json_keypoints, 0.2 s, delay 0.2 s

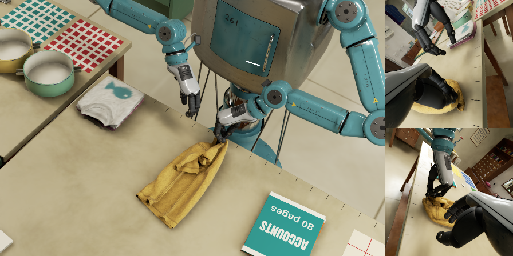R 318 -50 893, 5 7 -100, 54 84 9, 31, tips 15 23 124, 21 70 125, 4 70 125. L 305 74 841, 4 -5 -100, -65 76 -7, 0, tips 13 -44 123, 21 -46 124, 1 -50 126. Base. Camera 1328 477 2166, -57 -29 -77, -54 84 9
{"right": {"points": [312.7, -58.6, 1012.7, 304.4, -71.2, 890.9, 332.0, -28.2, 895.4], "thumb": [15.3, 23.5, 124.2], "index": [20.9, 69.8, 125.4], "middle": [4.2, 69.7, 125.4]}, "left": {"points": [300.1, 80.9, 961.2, 298.8, 82.0, 840.8, 311.7, 66.8, 842.1], "thumb": [12.5, -44.5, 123.5], "index": [21.2, -46.3, 124.3], "middle": [1.3, -50.4, 126.4]}, "base": [0.0, 0.0, 0.000]}

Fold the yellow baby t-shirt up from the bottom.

{"right": {"points": [293.6, -58.6, 997.7, 285.3, -71.2, 876.0, 312.9, -28.1, 880.4], "index": [21.6, 69.9, 125.8], "middle": [4.2, 69.8, 125.4]}, "left": {"points": [287.5, 81.0, 938.5, 287.2, 81.5, 818.0, 300.1, 66.3, 819.6], "thumb": [18.5, -73.6, 108.2], "index": [18.2, -26.4, 113.3], "middle": [5.0, -37.8, 119.5]}}
